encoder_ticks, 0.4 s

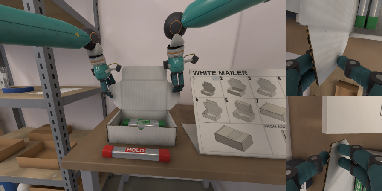R joints 119 66 -101 99 80 -77 -104, 585 -275 186, 35 -30 -89, -88 21 -42, 10, tips 0 -14 145, 12 12 147, -12 13 147. L joints 97 30 -58 56 -105 75 -151, 681 14 153, 31 -25 -92, -90 24 -37, 8, tips 0 12 145, 12 -12 146, -12 -12 146. Torso joints 449. Base. Head -14 12. Camera 196 -23 244, 95 -24 -21, -24 -97 0
3397,2800,896,3178,2953,1171,862,10,0,-14,145,12,12,147,-12,13,147,3157,2384,1384,2689,855,2897,328,8,0,12,145,12,-12,146,-12,-12,146,449,0,0,2048,1887,2186

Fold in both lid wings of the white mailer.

3389,2807,906,3203,2938,1165,1003,0,0,-8,145,12,7,146,-12,9,147,3135,2410,1394,2755,841,2889,476,0,0,9,145,12,-6,147,-12,-9,147,449,0,0,2048,1887,2188
